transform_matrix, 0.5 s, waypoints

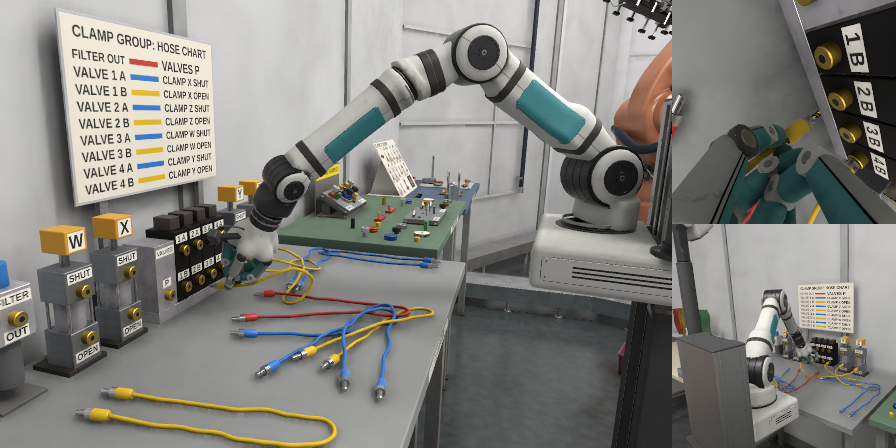R 718 329 58, 52 -1 -86, 24 -96 16, 14, tips 0 -11 148, -20 7 93, 16 21 146, -5 5 147, 12 4 124. Base. Camera 123 1132 393, 40 -89 -22, -91 -42 1
matrix: 0.820 0.243 0.518 0.718 0.292 -0.956 -0.014 0.329 0.492 0.163 -0.855 0.058; gripper: 0.014; thumb: 0.000 -0.011 0.148; index: -0.020 0.007 0.093; middle: 0.016 0.021 0.146; ring: -0.005 0.005 0.147; little: 0.012 0.004 0.124
base: 0.000 0.000 0.000

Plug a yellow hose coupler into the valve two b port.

matrix: 0.737 0.299 0.606 0.723 0.351 -0.936 0.034 0.330 0.577 0.188 -0.795 0.064; gripper: 0.000; thumb: 0.000 -0.005 0.145; index: -0.020 0.007 0.094; ring: -0.003 -0.003 0.143; little: 0.013 0.004 0.124
